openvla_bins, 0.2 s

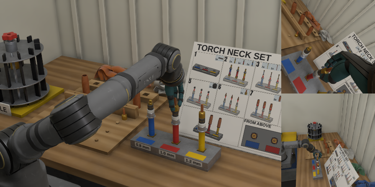R 98 34 1348, 6 90 43, 35 -42 84, 24, tips 13 21 105, 18 57 105, 4 58 105. Base. Camera 792, -5 -89 -45

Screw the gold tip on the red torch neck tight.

129 129 127 125 50 90 74 128 128 128 128 128 128 128 128 128 128 128 128
